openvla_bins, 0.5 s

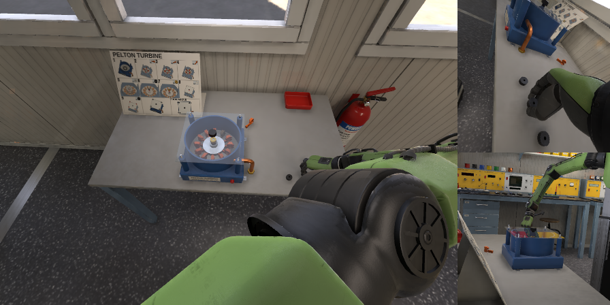R 331 97 812, 0 54 84, -79 -52 34, 17, tips 15 30 124, 23 61 126, 6 62 125, -10 43 56. Base. Head -37 57. Camera 773, 0 -54 -84

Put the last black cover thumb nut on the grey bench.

128 134 137 128 128 128 5 128 128 128 128 128 128 128 128 128 128 128 128 128 128 128 128 128
